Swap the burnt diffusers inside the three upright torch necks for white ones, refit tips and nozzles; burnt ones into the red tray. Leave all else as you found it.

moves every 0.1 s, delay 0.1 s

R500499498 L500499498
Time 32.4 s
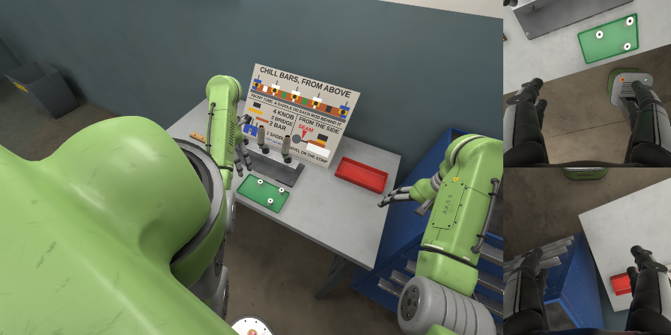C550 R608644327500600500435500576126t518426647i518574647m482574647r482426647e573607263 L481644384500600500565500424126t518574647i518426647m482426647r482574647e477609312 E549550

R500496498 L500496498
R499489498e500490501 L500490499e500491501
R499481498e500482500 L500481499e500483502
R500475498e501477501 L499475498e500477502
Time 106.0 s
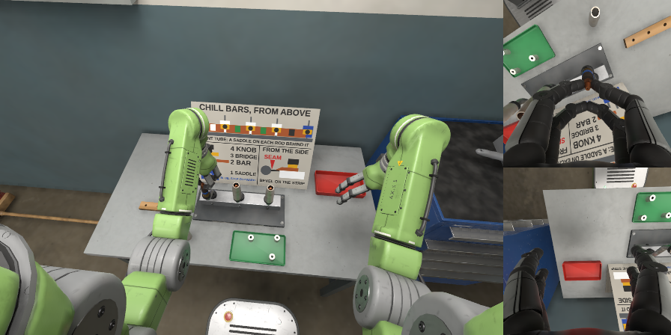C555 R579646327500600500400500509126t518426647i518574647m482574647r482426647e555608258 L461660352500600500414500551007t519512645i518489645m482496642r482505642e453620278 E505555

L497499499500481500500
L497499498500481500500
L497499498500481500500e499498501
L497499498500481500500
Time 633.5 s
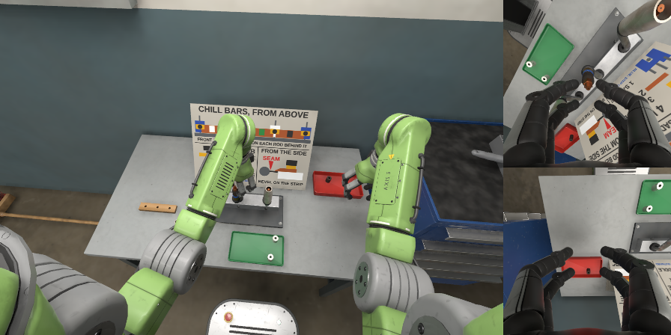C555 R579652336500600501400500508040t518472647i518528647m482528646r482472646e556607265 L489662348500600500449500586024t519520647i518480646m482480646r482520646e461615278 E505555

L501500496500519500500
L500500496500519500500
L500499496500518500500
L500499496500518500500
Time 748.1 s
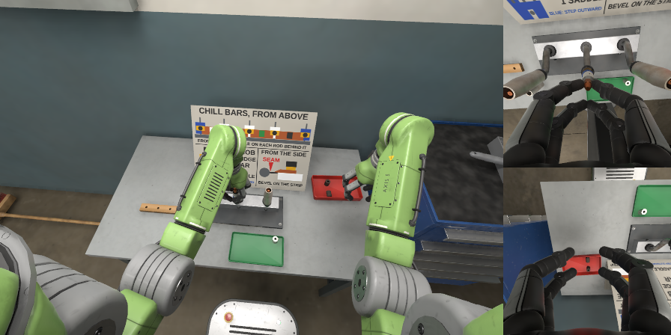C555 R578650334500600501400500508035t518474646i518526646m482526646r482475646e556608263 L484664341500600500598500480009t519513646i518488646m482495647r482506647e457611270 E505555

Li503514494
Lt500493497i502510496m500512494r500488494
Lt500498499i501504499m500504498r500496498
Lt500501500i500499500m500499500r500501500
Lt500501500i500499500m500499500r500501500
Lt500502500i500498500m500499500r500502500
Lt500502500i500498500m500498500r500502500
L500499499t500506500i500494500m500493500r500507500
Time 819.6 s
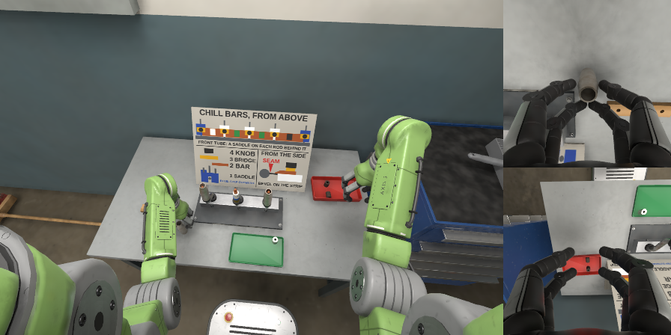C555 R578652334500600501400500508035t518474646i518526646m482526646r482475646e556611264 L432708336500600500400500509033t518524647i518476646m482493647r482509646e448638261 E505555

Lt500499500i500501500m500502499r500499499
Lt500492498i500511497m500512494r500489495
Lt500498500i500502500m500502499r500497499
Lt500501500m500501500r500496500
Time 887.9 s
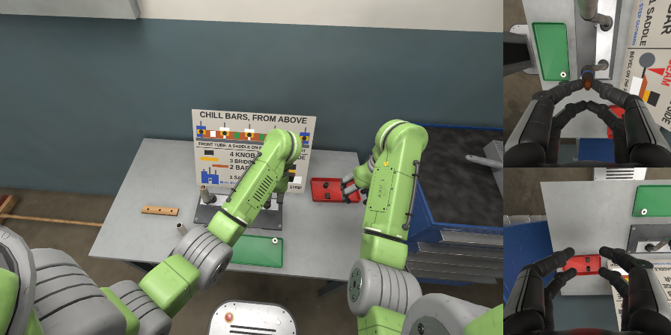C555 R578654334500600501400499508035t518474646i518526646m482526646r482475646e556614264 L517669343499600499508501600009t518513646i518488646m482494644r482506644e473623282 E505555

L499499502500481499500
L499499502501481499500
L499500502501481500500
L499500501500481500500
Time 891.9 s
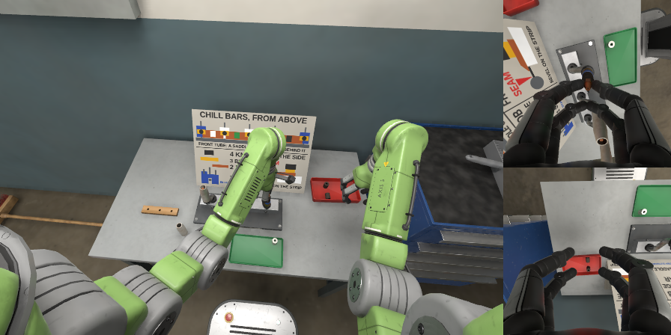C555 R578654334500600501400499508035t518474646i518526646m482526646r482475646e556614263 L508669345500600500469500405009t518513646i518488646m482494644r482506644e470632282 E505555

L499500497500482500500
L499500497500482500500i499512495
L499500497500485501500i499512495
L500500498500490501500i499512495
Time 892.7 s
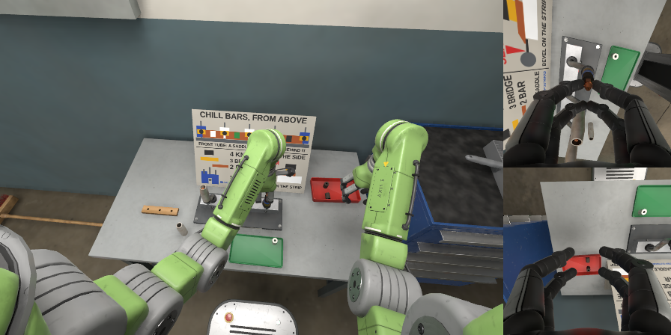C555 R578654334500600501400499508035t518474646i518526646m482526646r482475646e556614264 L507669344500600500508500400009t518513646i518489646m482494644r482506644e470633282 E505555

Li499512495
Li498512495
Li498512495
Li498512495
L499499499500500500500i498512495
Li498512495
Li498512495
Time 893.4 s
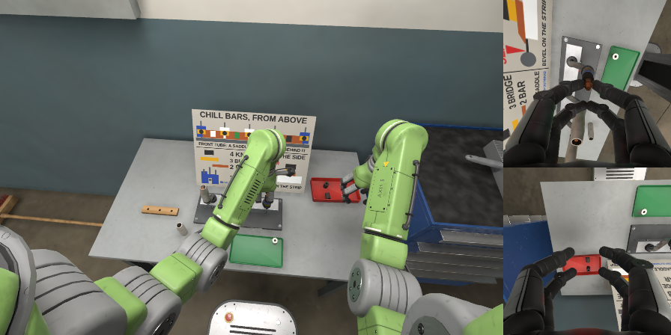C555 R578654334500600501400499508035t518474646i518526646m482526646r482475646e556614264 L507669343500600500508500400009t518513646i518488646m482494644r482506644e469633282 E505555

Li498512495
Li498512495
Li498512495
Li498512495
Li498512495
Lt501491496i498511495
Lt500495498i499506498m500503499r500497499
Lt499500500i500500501m500499500r500501500
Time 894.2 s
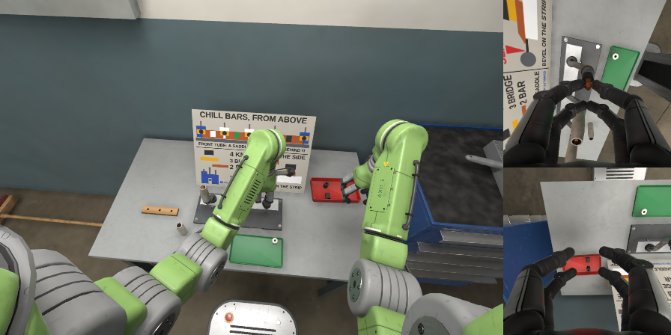C555 R578654334500600501400499508035t518474646i518526646m482526646r482475646e555614264 L507669343500600500508500400009t518513646i518488646m482494644r482506644e469633281 E505555

Lt500501500i500499500
Lt500502500i500498500m500498500r500502500
Lt500502500m500498500r500502500
Lt500503500i500497500m500497500r500503500
Lt500504500i500494500m500492501r500508501
Lt501503500m500491502r500509502
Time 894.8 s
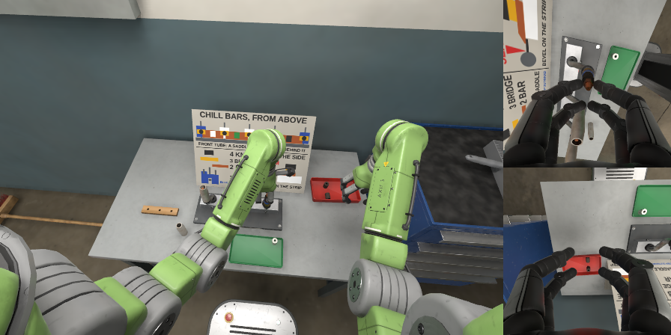C555 R578654334500600501400499508035t518474646i518526646m482526646r482475646e555614264 L507669343500600500508500400016t518517647i518486647m482491644r482509644e469633281 E505555

Lm500492502r500508502
hold
L499499499500503500500m500497501r500503501
L499500500501507500500
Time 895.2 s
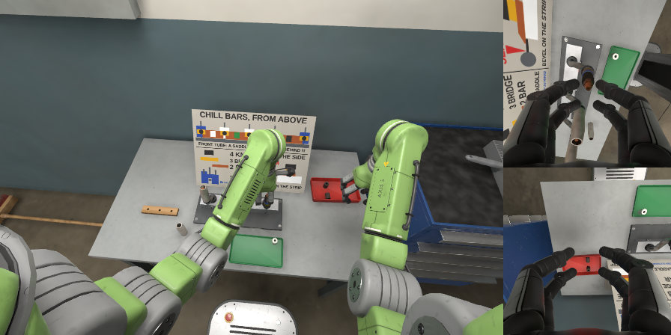C555 R578654334500600501400499508035t518474646i518526646m482526646r482475646e555614264 L507669343500600500508500400024t519520647i518481647m482482646r482518646e469633281 E505555

L500500501501512500500
L500499501500516500500
L500499502500518500500
L500499502500519500500
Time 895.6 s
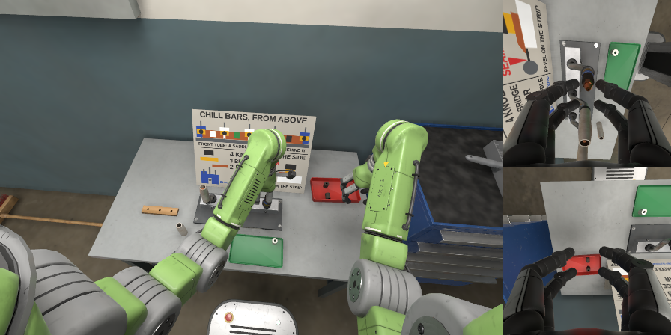C555 R578654334500600501400499508035t518474646i518526646m482526646r482475646e555614264 L507669344500600500491500400024t519520647i518480647m482481647r482519647e469632282 E505555

L500499502500519500500
L500500502500519500500
L500499502500519500500
L501499502500519500500
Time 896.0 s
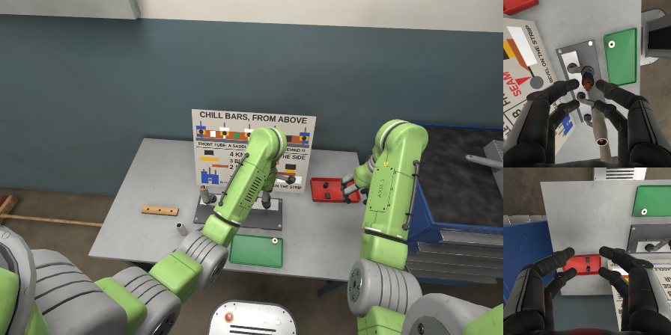C555 R578654334500600501400499508035t518474646i518526646m482526646r482475646e555614264 L508669345500600500462500407024t519520647i518480647m482480647r482519647e470631283 E505555

L501499502500519500500
L501499501500519500500
L501500501500519499500
L501500501500519499500
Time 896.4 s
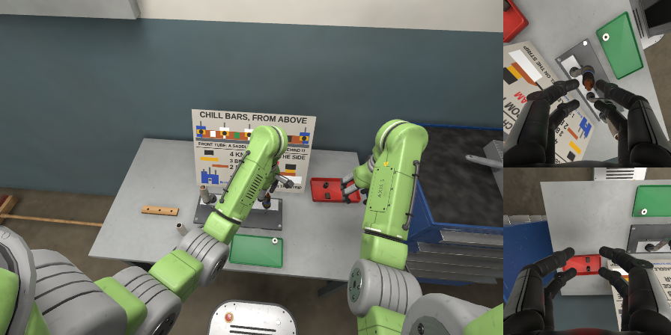C555 R578654334500600501400499508035t518474646i518526646m482526646r482475646e555614263 L509669347500600500437500422024t519520647i518480647m482480647r482519647e471630284 E505555

L501499501501519500500
L501499501501518500500
L501499500500518500500
L502499500500519500500
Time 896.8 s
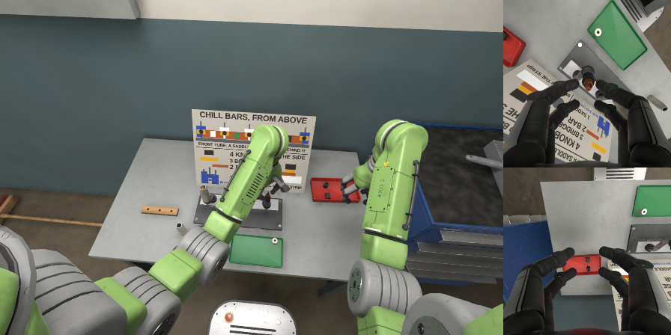C555 R578654334500600501400499508035t518474646i518526646m482526646r482475646e555614263 L510669348500600500418500443024t519520647i518480647m482480647r482519647e471629284 E505555

L503499500500519500500
L503499500500519500500
L502499500500519500500
L502499500500519500500
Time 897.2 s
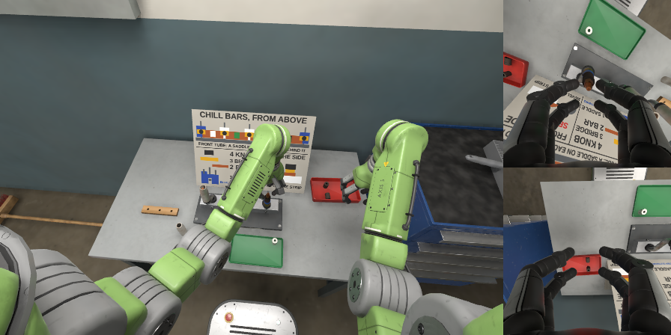C555 R578654334500600501400499508035t518474646i518526646m482526646r482475646e555614263 L511669348500600500405500469024t519520647i518480647m482480647r482519647e472628285 E505555

L502499500500519500500
L502499499500519500500
L501499499500518499500
L501500499500519499500
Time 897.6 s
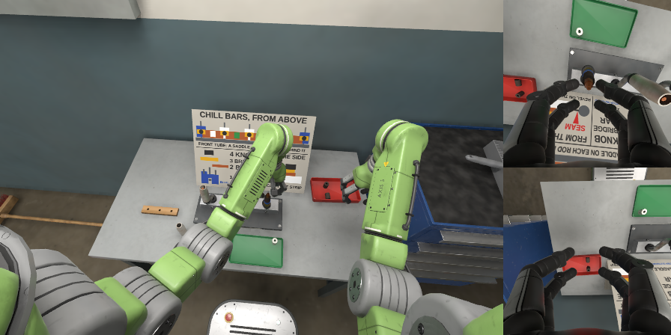C555 R578654334500600501400499508035t518474646i518526646m482526646r482475646e555614263 L513669348500600500400500498024t519520647i518480647m482480647r482519647e472627285 E505555

L502500499501519500500
L502499498501519500500
L502499497500519500500
L502500497500519500500
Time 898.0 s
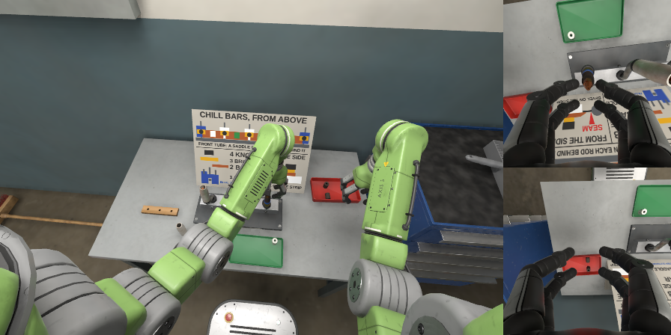C555 R578655334500600501400499508035t518474646i518526646m482526646r482475646e555614263 L514669348500600500404500527024t519520647i518480647m482480647r482519647e473626285 E505555

L502500498500518500500
L502499497500519500500
L502499497500519500500
L501499497500519500500
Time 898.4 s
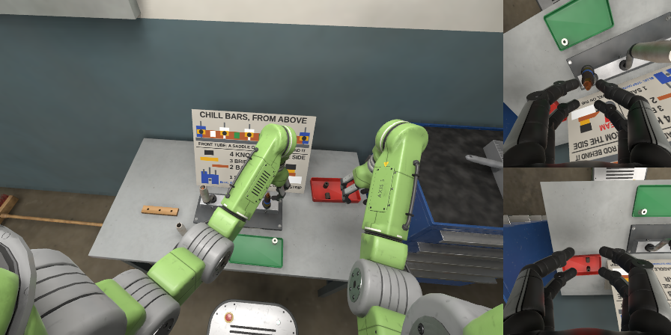C555 R578655334500600501400499508035t518474646i518526646m482526646r482475646e555614263 L515669347500600500416500554024t519520647i518480647m482480647r482519647e473625285 E505555

L501499497500519500500
L501500496500519500500
L501499497500518500500
L501499497500518500500
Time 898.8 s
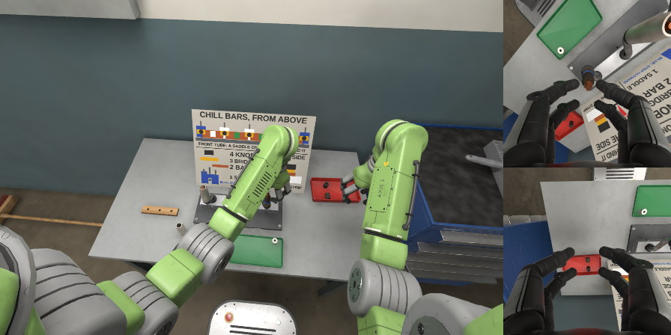C555 R578654334500600501400499508035t518474646i518526646m482526646r482475646e555614264 L516669346500600500435500576024t519520647i518480647m482480647r482519647e473625284 E505555

L501499496500519500500
L500499496500519499500
L500499496500519499500
L500500496500519500500
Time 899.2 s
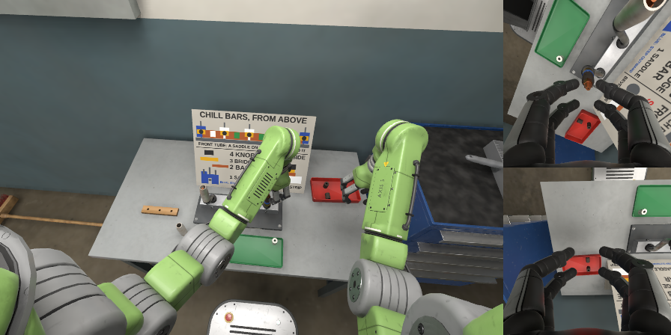C555 R578655334499600501400499508035t518474646i518526646m482526646r482475646e555614264 L517669345500600499459500591024t519520647i518480647m482480647r482519647e473624283 E505555

L500500496500519500500
L500500496500519500500
L499499496501519500500
L499499496500519500500
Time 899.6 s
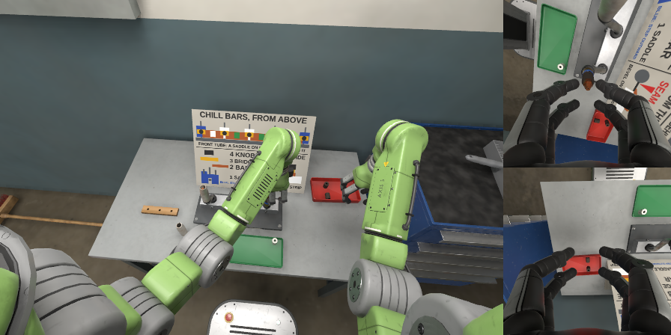C555 R578654334500600501400499508035t518474646i518526646m482526646r482475646e555614264 L517669344500600499487501599024t519520647i518480647m482480647r482519647e473623282 E505555

L499499496500519500500
L499499496500518500500
L499499496500518500500
L498500496500519500500
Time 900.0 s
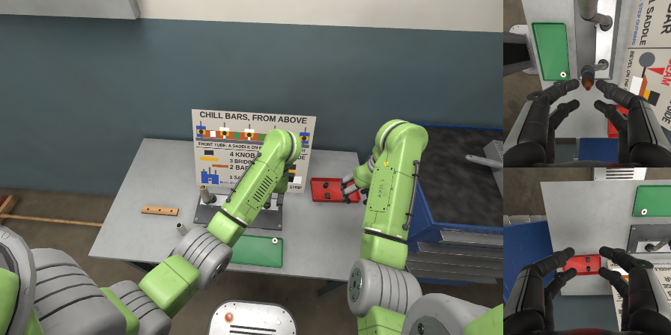C555 R578655334499600501400499508035t518474646i518526646m482526646r482475646e555614264 L517669342500600500516500599024t519520647i518480647m482480647r482519647e473623281 E505555

L498499497500519500500
L498499497500519500500
L498500496500519500500
L498500496500519500500
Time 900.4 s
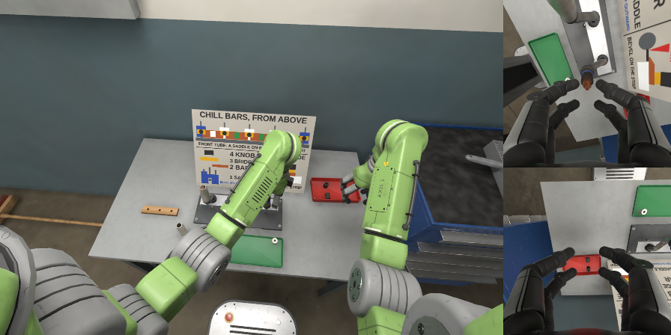C555 R578655334499600501400499508035t518474646i518526646m482526646r482475646e555614264 L517669341499600500543501590024t519520647i518480647m482480647r482519647e472622280 E505555

L497499497500519500500
L496499497500519499500
L496500497500518499500
L497500498500518500500
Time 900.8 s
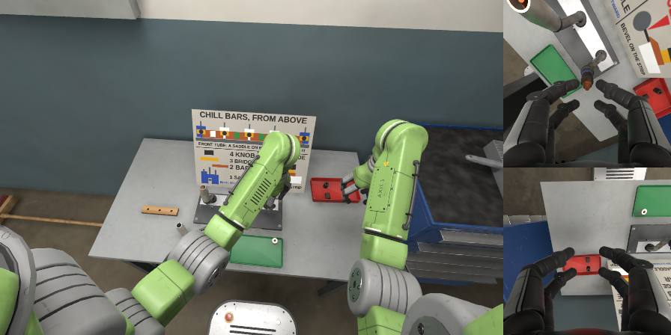C555 R578655334499600501400499508035t518474646i518526646m482526646r482475646e555614264 L516669340500600500568500574024t519520647i518480647m482480647r482519647e471621279 E505555

L497500497500519500500
L497499497500519500500
L497499497500519500500
L497499498500519500500
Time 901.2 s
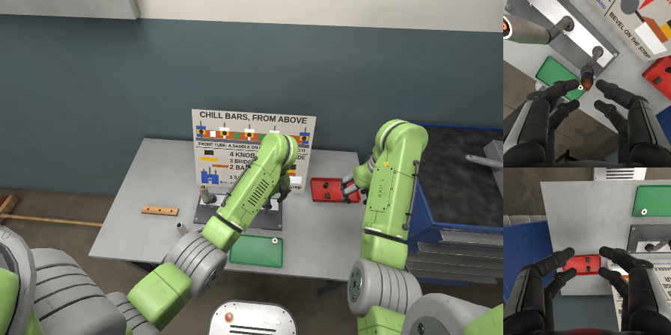C555 R578655334500600501400499508035t518474646i518526646m482526646r482475646e555614264 L515669339500600500586500552024t519520647i518480647m482480647r482519647e470620278 E505555

L497499498500519500500
L496499498501519500500
L496500498501519500500
L496500498500518500500
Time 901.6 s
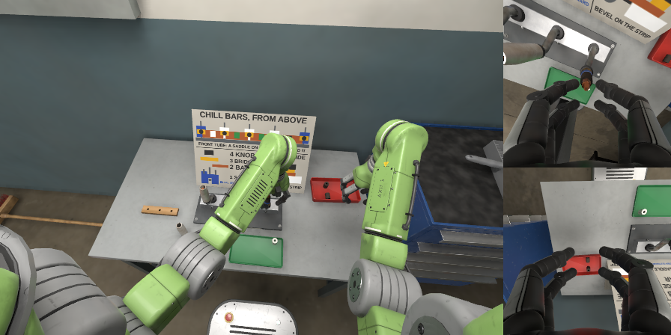C555 R578655334499600501400499508035t518474646i518526646m482526646r482475646e555614264 L513669339500600500597500524024t519520647i518480647m482480647r482519647e469619277 E505555

L496499499500518500500
L496499499500519500500
L496499499500519500500
L496499500500519500500
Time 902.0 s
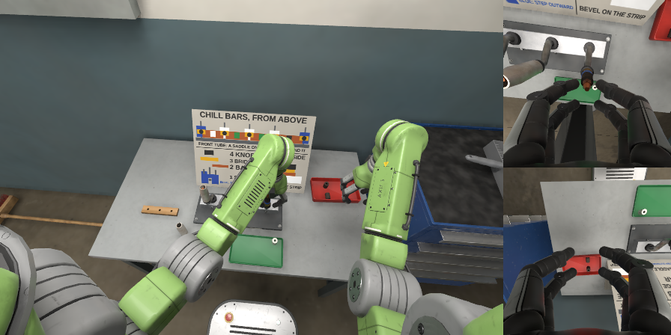C555 R578655334500600501400499508035t518474646i518526646m482526646r482475646e555614264 L512669339500600500600500496024t519520647i518480647m482480647r482519647e468619276 E505555

L496499501500519500500
L496500500500519500500
L496500500500519500500
L496499500500519500500
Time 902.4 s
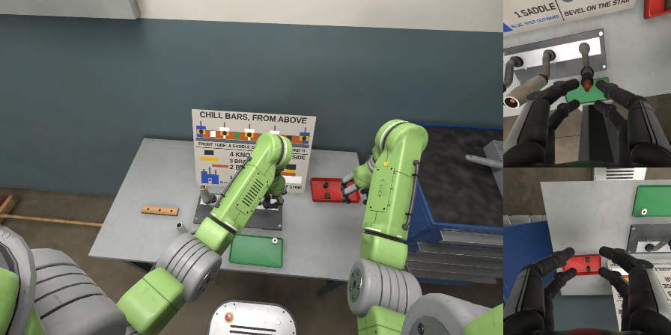C555 R578654334500600501400499508035t518474646i518526646m482526646r482475646e555614264 L511669339500600500594500467024t519520647i518480647m482480647r482519647e468617276 E505555

L497499500500516500500
L498499500500512500500
L499499500500507500500
hold
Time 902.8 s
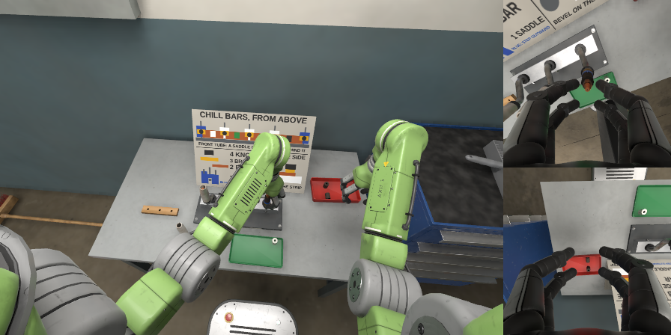C555 R578654334500600501400499508035t518474646i518526646m482526646r482475646e555614264 L509669340500600500584501445024t519520647i518480647m482480647r482519647e467616276 E505555

hold
L499500499
L499500498
L498500498
hold
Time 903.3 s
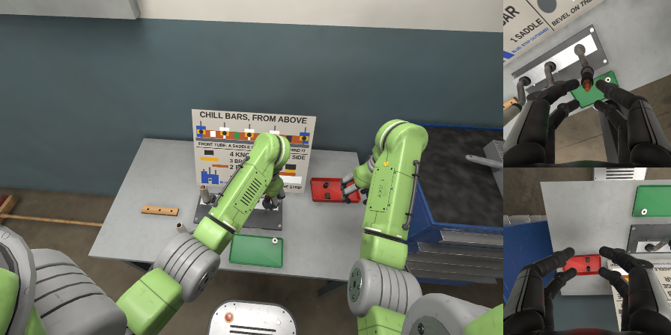C555 R578654334500600501400499508035t518474646i518526646m482526646r482475646e555614264 L509669340500600500583500444024t519520647i518480647m482480647r482519647e467616276 E505555

hold
Lt500497500i500503500m500503500r500497500e499496499
L499500498t500498499i500504499m500504499r500496499
Lt500494498i500509497m500509497r500491497
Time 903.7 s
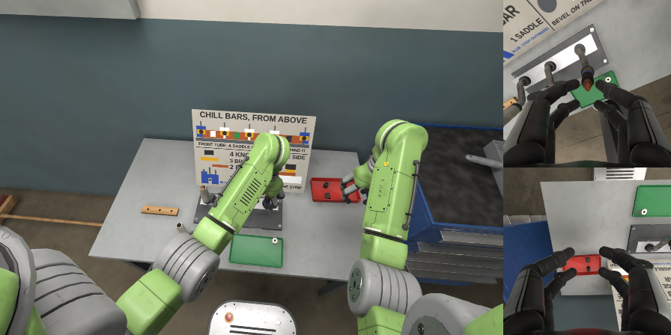C555 R578655334500600501400499508035t518474646i518526646m482526646r482475646e555614264 L509669339500600500583500444021t519518646i518482647m482482647r482518647e467616276 E505555

Lt499500500i500501500m500501500r500499500
Lt500497500i500504499m500504499r500496499
Lt500495498i500508497m500508497r500492497
Lt500494498m500509497
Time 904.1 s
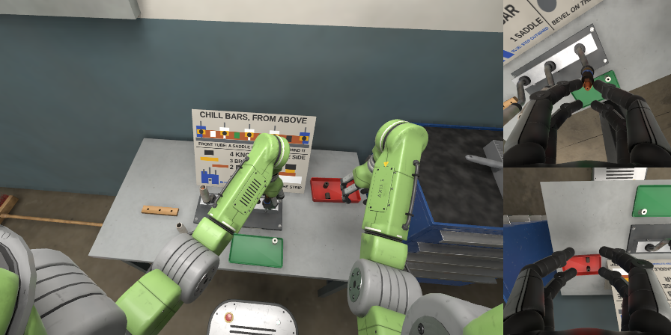C555 R578654334500600501400499508035t518474646i518526646m482526646r482475646e555614264 L509669339499600500583501444013t518515646i518486645m482487645r482513645e467616275 E505555

Lt500493497i500511496m500510496r500491496
Lr500494498
Lt500493498i500511496m500506498r500494498
Lt500492498i500511496
Li500512496r500494498
Lt500492497m500506497
Lt500492497i500513495m500507498r500493498
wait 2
L500499499500497500500
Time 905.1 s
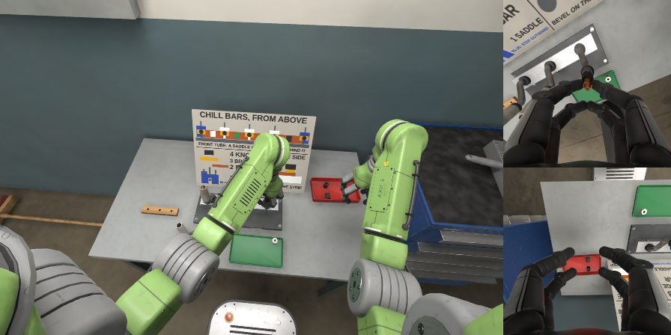C555 R578654334500600501400499508035t518474646i518526646m482526646r482475646e556614264 L509669339500600500583500444009t518513646i518488645m482494644r482506644e467616275 E505555

L500499498500492500500
L501499498500486500500
L502499498500483500500
L502499498500481500500
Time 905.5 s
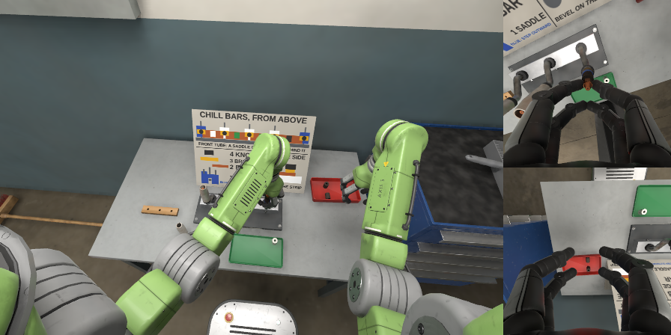C555 R578654334500600501400499508035t518474646i518526646m482526646r482475646e555614264 L510669339499600500589501454009t518513646i518488645m482494644r482506644e467616275 E505555

L503499498500481499500
L503499498501481499500
L503499498501481500500
L503499499500481500500
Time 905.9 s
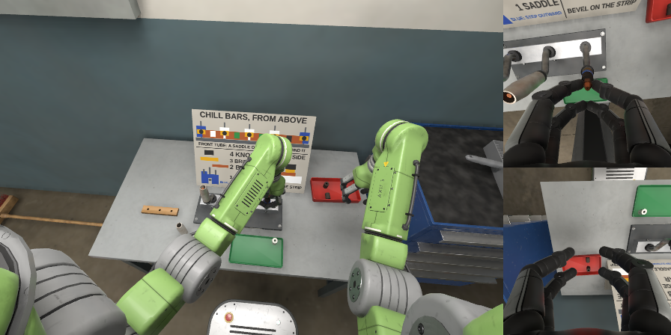C555 R578654334500600501400499508035t518474646i518526646m482526646r482475646e556614264 L511669338500600500598500481009t518513646i518488646m482494644r482506644e468618275 E505555

L503499500500481500500
L503499500500481500500
L503500500500481500500
L503500500500481500500
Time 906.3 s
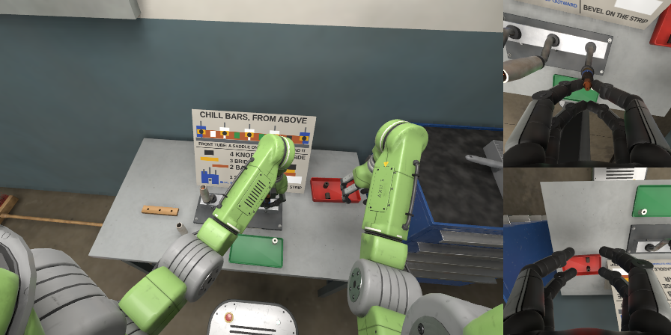C555 R578654334500600501400499508035t518474646i518526646m482526646r482475646e556614264 L512669339500600500599500510009t518513646i518488646m482494644r482506644e469619276 E505555

L502500500500482500500
L502500501500482500500
L503500501500481500500
L502500501500481500500
